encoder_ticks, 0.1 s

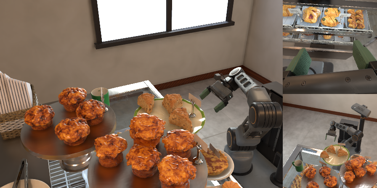R joints 113 -40 139 53 106 56, 155 -146 -4, 85 4 -53, 16 -97 18, 94. Torso joints 503. Camera 824 757 711, -29 -81 -52, -93 36 -4
3331,1597,3624,2651,3258,2687,94,503

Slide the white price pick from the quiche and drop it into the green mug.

3280,1614,3594,2648,3268,2701,94,503
